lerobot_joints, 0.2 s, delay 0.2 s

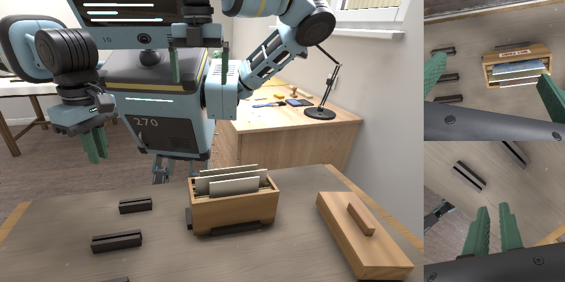R joints 146 4 -99 75 -60 92 -7, 490 32 222, 0 0 -100, 97 -24 0, 13. L joints 6 133 69 115 -35 101 -115, 298 212 349, 0 0 -100, 0 100 0, 110. Torso joints 411. Base. Camera 841 346 473, -86 -17 -48, -19 98 0
{"right_j1.pos": 145.7, "right_j2.pos": 3.8, "right_j3.pos": -98.6, "right_j4.pos": 74.5, "right_j5.pos": -60.1, "right_j6.pos": 92.0, "right_j7.pos": -7.3, "right_grip.pos": 12, "left_j1.pos": 6.4, "left_j2.pos": 133.4, "left_j3.pos": 68.9, "left_j4.pos": 115.3, "left_j5.pos": -34.9, "left_j6.pos": 101.0, "left_j7.pos": -114.9, "left_grip.pos": 100, "t1.pos": 411.2, "forward.pos": 0.0, "left.pos": 0.0, "turn_left.pos": 0.0}

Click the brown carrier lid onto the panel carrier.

{"right_j1.pos": 145.7, "right_j2.pos": 3.7, "right_j3.pos": -98.7, "right_j4.pos": 74.4, "right_j5.pos": -60.1, "right_j6.pos": 92.1, "right_j7.pos": -7.4, "right_grip.pos": 12, "left_j1.pos": 6.3, "left_j2.pos": 133.3, "left_j3.pos": 68.9, "left_j4.pos": 115.3, "left_j5.pos": -35.0, "left_j6.pos": 101.0, "left_j7.pos": -114.9, "left_grip.pos": 100, "t1.pos": 411.2, "forward.pos": 0.0, "left.pos": -0.4, "turn_left.pos": -0.5}
